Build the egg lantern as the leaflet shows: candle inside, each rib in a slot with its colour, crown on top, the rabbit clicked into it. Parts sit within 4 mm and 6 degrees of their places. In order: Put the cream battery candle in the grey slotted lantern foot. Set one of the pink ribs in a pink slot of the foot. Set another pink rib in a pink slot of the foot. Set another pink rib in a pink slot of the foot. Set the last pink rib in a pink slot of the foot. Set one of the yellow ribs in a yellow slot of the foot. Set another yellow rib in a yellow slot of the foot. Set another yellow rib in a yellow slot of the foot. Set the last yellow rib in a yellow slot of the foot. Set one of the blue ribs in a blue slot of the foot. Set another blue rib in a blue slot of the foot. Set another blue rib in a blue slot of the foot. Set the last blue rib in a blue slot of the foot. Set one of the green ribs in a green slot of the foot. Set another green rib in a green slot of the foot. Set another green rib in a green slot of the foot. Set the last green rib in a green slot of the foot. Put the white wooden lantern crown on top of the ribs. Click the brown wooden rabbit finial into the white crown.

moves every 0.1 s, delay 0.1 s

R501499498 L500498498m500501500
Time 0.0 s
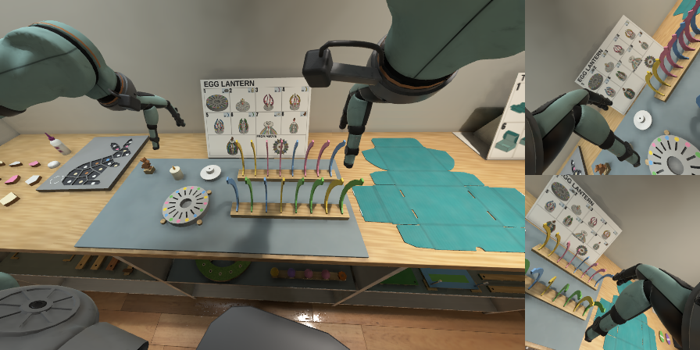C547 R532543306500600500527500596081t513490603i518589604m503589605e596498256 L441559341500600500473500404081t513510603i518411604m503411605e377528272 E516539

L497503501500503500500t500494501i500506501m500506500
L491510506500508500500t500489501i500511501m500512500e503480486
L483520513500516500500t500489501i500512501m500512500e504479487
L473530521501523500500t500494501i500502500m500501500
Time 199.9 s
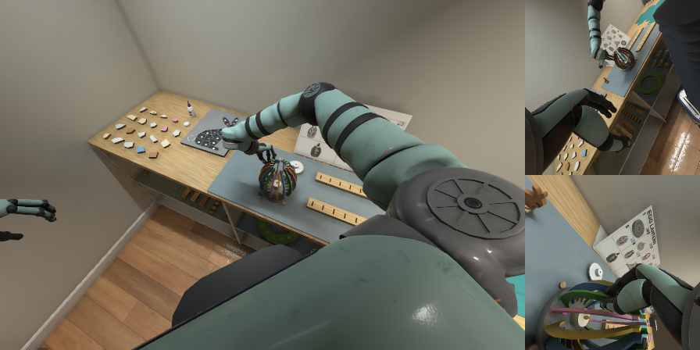C556 R507641363530592475576493564002t513530605i518544606m503545604e533558337 L376594281502600501429502429046t512490604i518431606m503431606e370554195 E475555

Rt500498500i500503501m500505501
R502498499t500496500i500504501m500507501
R500495500m500507501
R499490502t500499500m499507501
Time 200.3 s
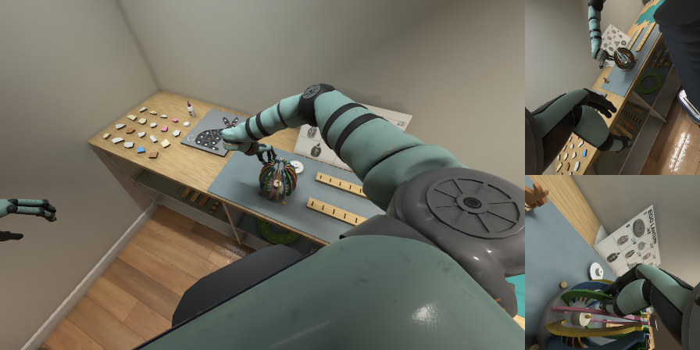C556 R507641362530592475576493564007t513528605i518548607m504547604e533558337 L376594281502600501429502429046t512490604i518431606m503431606e370554194 E475555

R495478506i500503500
R491465509i500504500
R490454509t500502500i500507500m500498501
R491449509i500506499m501497500e495468500
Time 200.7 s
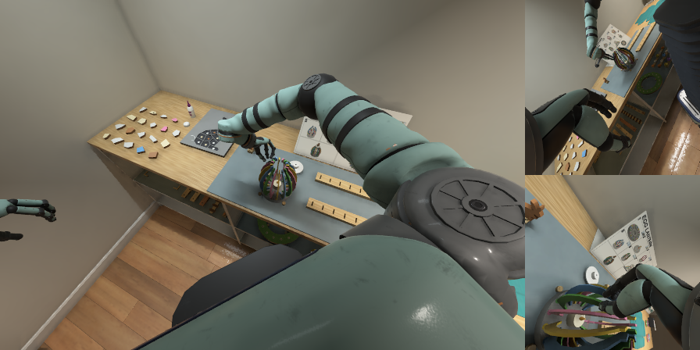C556 R504632365529592475576493564010t513527605i517546606m503553605e531552337 L376594281502600501429502429046t512490604i518431606m503431606e370554194 E475555

R494457506i500506500m501497500e498477500
R499470502e501482499
R502485500i500500499
hold
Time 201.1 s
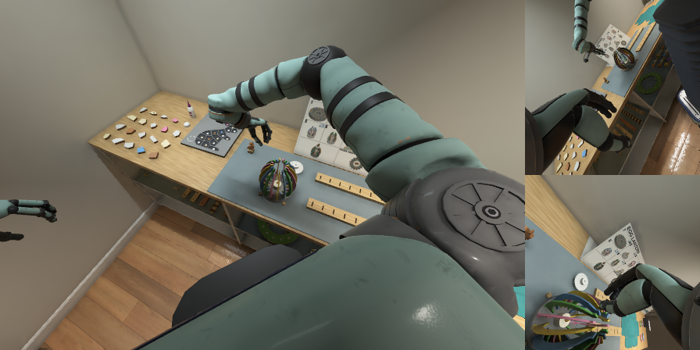C556 R501614368529592475576493564010t513528605i517551606m504550605e532540337 L376594281502600501429502429046t512490604i518431606m503431606e370554194 E475555

R501497500
hold
R501499499
hold
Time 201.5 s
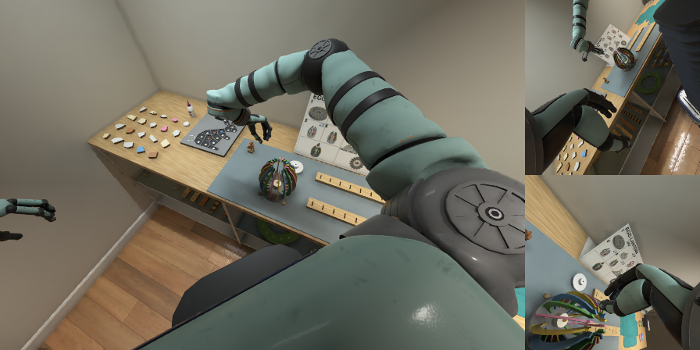C556 R501613368529592475576493564009t513528605i517550605m504550605e531539337 L376594281502600501429502429046t512490604i518431606m503431606e370554194 E475555

hold
R502500499
hold
R501499499
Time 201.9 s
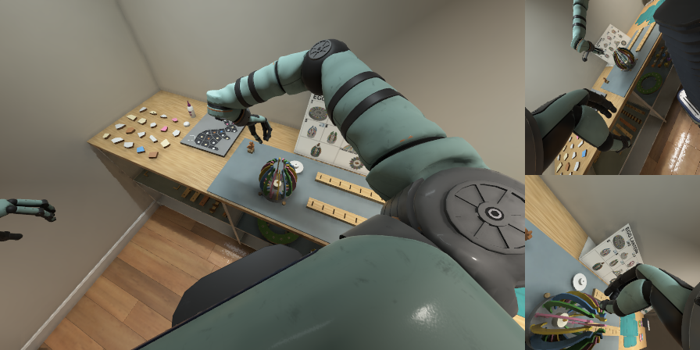C556 R501613368529592475576493564009t513528605i517550605m504550605e531539337 L376594281502600501429502429046t512490604i518431606m503431606e370554194 E475555

hold
hold
B500500498
B500499493
B499497485
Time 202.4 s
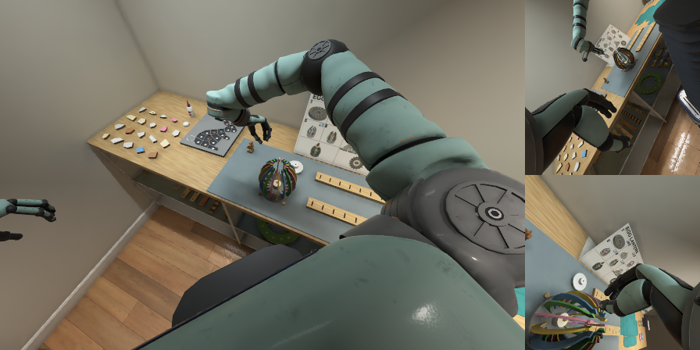C556 R501613368529592475576493564009t513528605i517550605m504550605e531539337 L376594281502600501429502429046t512490604i518431606m503431606e370554194 E475555

B498496476
B497495468
B497494460
B497492453
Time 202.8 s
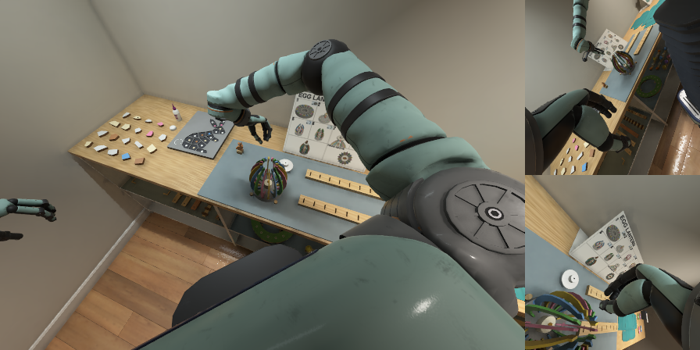C556 R501613368529592475576493564009t513528605i517550605m504550605e532539337 L377594281502600501429502429046t512490604i518431606m503431606e370554194 E475555

B496491447
B495491441
B495490435
B495489430
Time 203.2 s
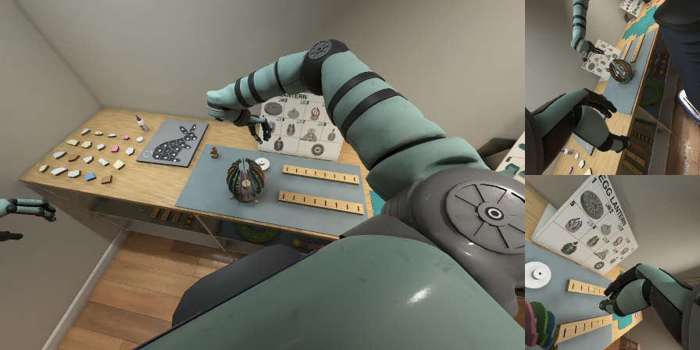C556 R501613368529592475576493564009t513528605i517550605m504550605e528539338 L376594281502600501429502429046t512490604i518431606m503431606e371554191 E475555

B495488426
B494488423
B494487421
B494487420
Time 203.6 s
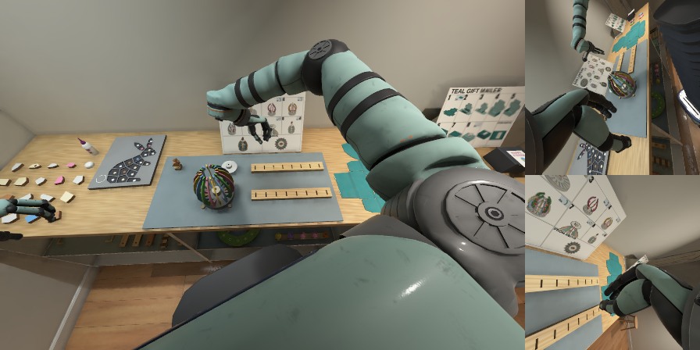C556 R501613367529592475576493564009t513528605i517550605m504550605e532539337 L376594281502600501429502429046t512490604i518431606m503431606e370554194 E475555

B493487420
B493487420
B494488421
B494488423
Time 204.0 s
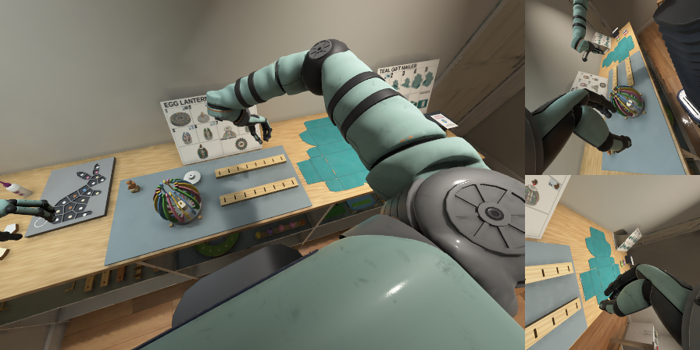C556 R501613367529592475576493564009t513528605i517550605m504550605e527539338 L376594280502600501429502429046t512490604i518431606m503431606e370554190 E475555

B494488426
B495489430
B495490435
B495490441
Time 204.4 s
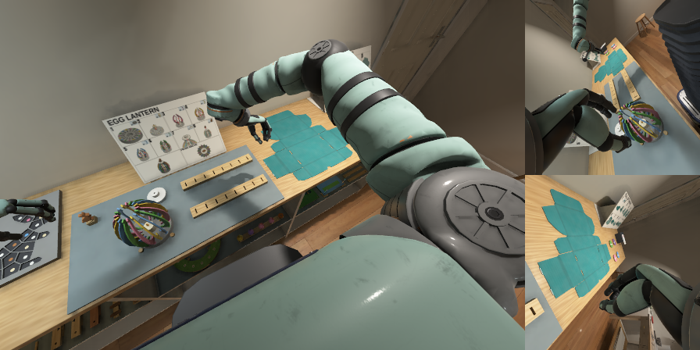C556 R501613367529592475576493564009t513528605i517550605m504550605e528539338 L376594281502600501429502429046t512490604i518431606m503431606e370554191 E475555

B496491447
B497493453
B497494459
B498495467
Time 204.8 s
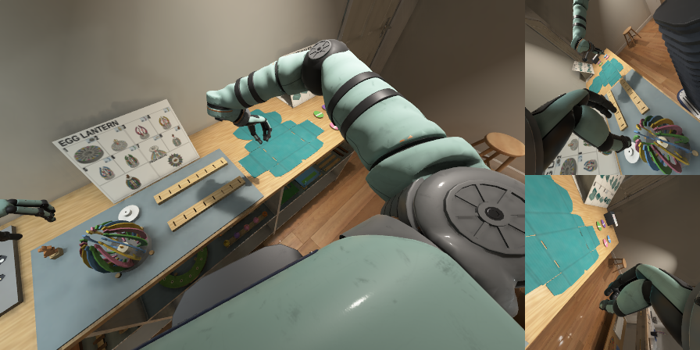C556 R501613367529592475576494564009t513528605i517550605m504550605e529539337 L376594281501600501429502429046t512490604i518431606m503431606e370554192 E475555

B498496475
B499497484
B500499492
hold
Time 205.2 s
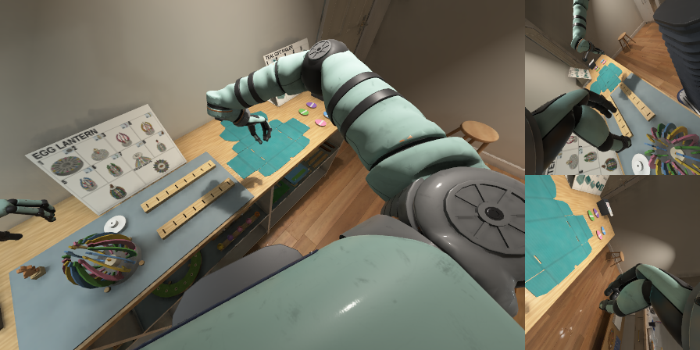C556 R501613368529592475576493564009t513528605i517550605m504550605e530539337 L376594281501600501429502429046t512490604i518431606m503431606e370554194 E475555

hold
hold
hold
hold
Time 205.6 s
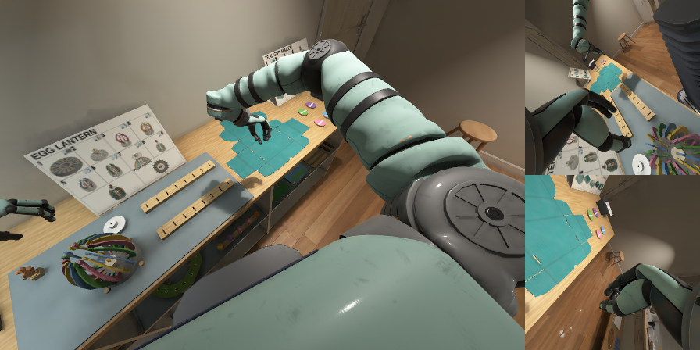C556 R501613368529592475576493564009t513528605i517550605m504550605e531539337 L376594281502600501429502429046t512490604i518431606m503431606e370554194 E475555

hold
E509499
E530497
E561494
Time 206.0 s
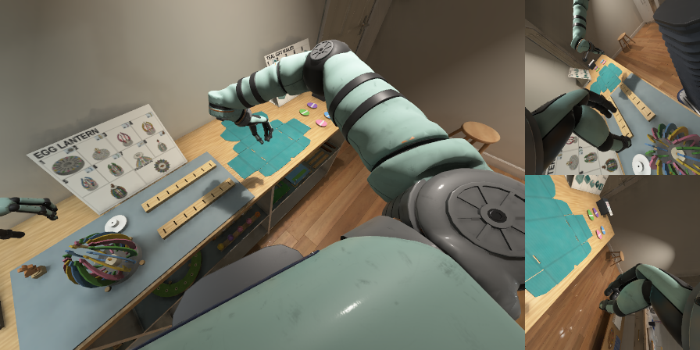C556 R504613368529592474578493563009t513528605i517550605m504550605e533539336 L377594283502600501428502431046t512490604i518431606m503431606e369554197 E476555

E594491
E621488
E639486
E646485
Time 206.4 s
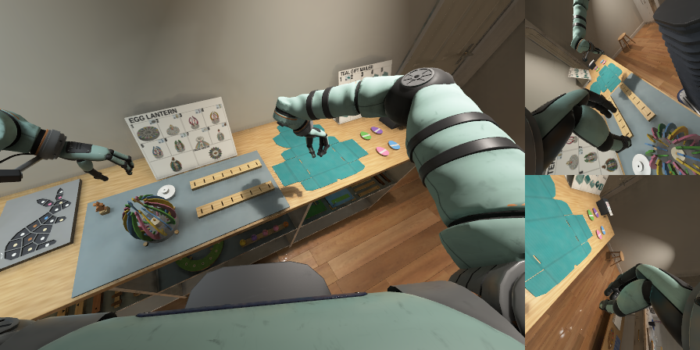C553 R559614354516592465596493526009t513528605i517550605m504550605e573540313 L409595328502600500406502466046t512490604i518431606m503431606e367555252 E500552

E641486
E624487
E598490
E564494
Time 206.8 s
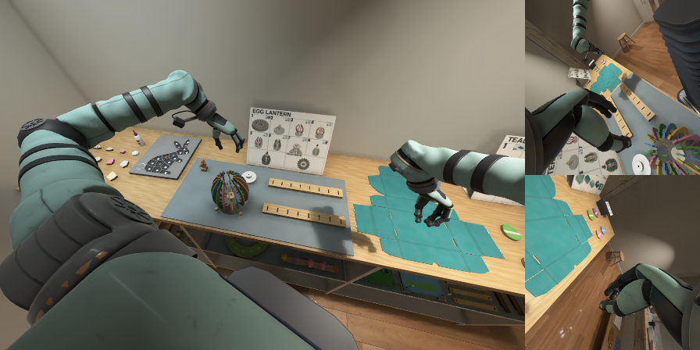C549 R622615292491592462592493462009t513528605i517550605m504550605e609541251 L487596362502600499405502530046t512490604i518431606m503431606e407556328 E537549

hold
hold
hold
hold
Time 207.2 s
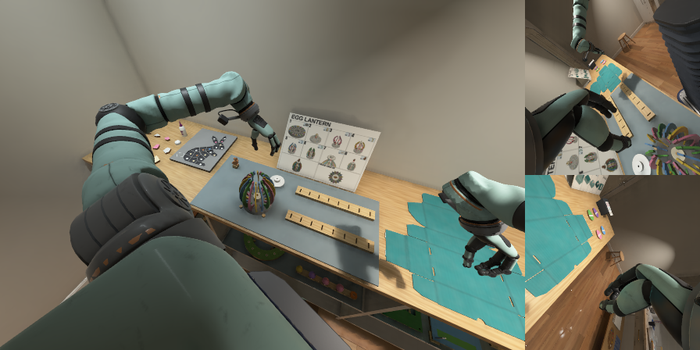C549 R628615278487592463587493452009t513528605i517550605m504550605e610542238 L502596363501600499409502541046t512490604i518431606m503431606e419556337 E544548

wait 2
L500499499500499500500t500499500i500501500m501501500
L501503501500494500500
L503508503500487500500m500501500
L505514507501477500500
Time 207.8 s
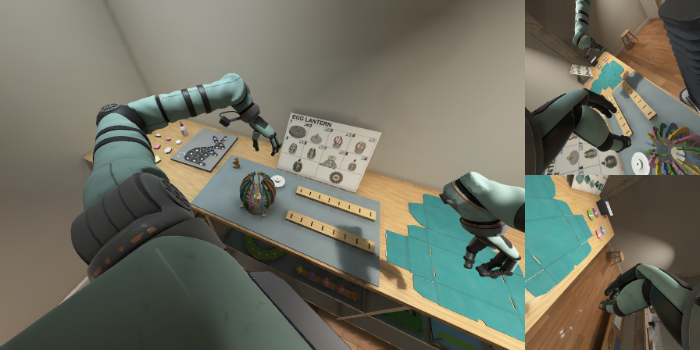C549 R628615277487592463587493452009t513528605i517550605m504550605e610542238 L503598363501600499406502534045t512489604i518432606m504432606e419556337 E544548

L506520511501468500500
L508524513500464500500
L509525513501462500500
L509526514501461500500
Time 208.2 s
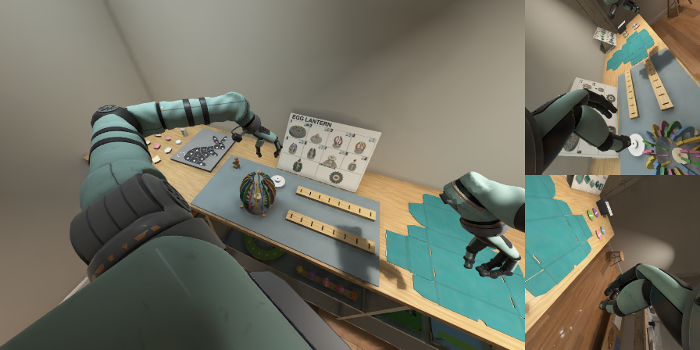C549 R628615277487592464587493452009t513528605i517550605m504550605e610542238 L506608369501600499401500486044t512489604i518432606m503432606e417557336 E544548

L509526514501461500500e509521504
L510525514501460500500e515532505
L509525515501460500500e520536505
L509526515502460500500e525540504
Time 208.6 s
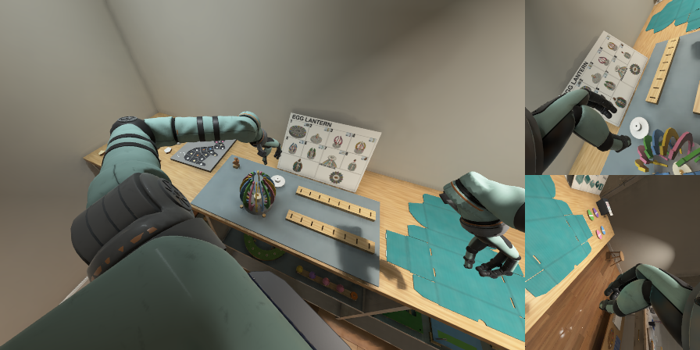C549 R628615277487592464587493452009t513528605i517550605m504550605e610542238 L510620376500600499426499432044t512489604i518432606m503432606e421564338 E544548

L509526514502460500500
L510525514501460500500
L510526514501461501500
L509527514501461501500
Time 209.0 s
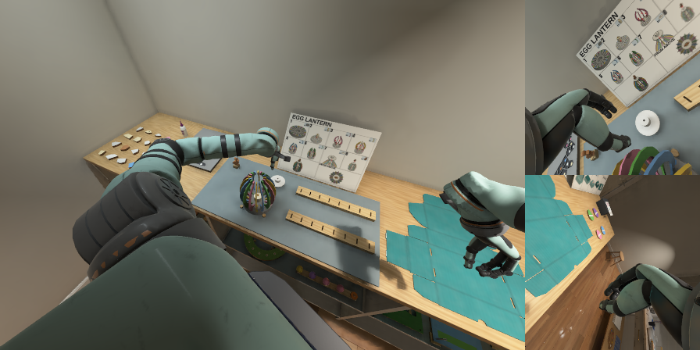C549 R628615277487592464587493452009t513528605i517550605m504550605e610542238 L514632383501600499478499402044t512489604i518432606m503432606e434581339 E544548

L509529514501462501500
L508534512501465501500
L507537510501468501500
L506534508501473501500
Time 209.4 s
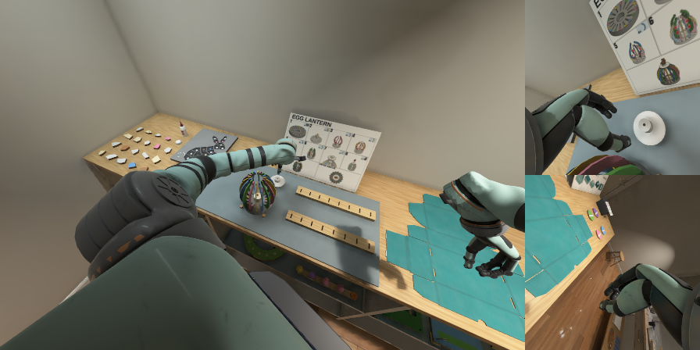C549 R628615277487592464587493452009t513528605i517550605m504550605e610542238 L517648390500600499533498406044t512489604i518432606m503432606e453594337 E544548

L505529506501479501500
L503519503501487501500
L501509500501493500500
L500503499
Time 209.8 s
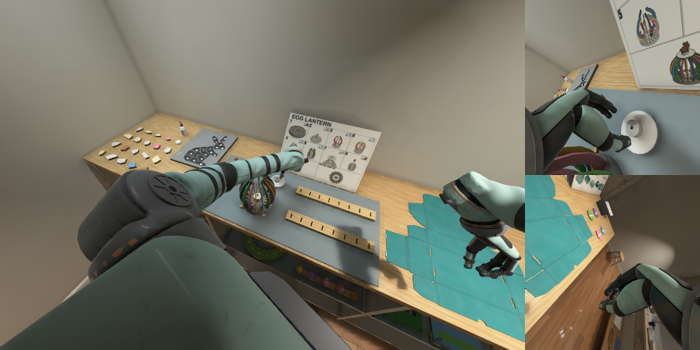C549 R628616277487592464587493452009t513528605i517550605m504550605e610542238 L519659393500600499557499418044t512489604i518432606m503432606e469599334 E544548

L499499499501499500500
hold
hold
hold
hold
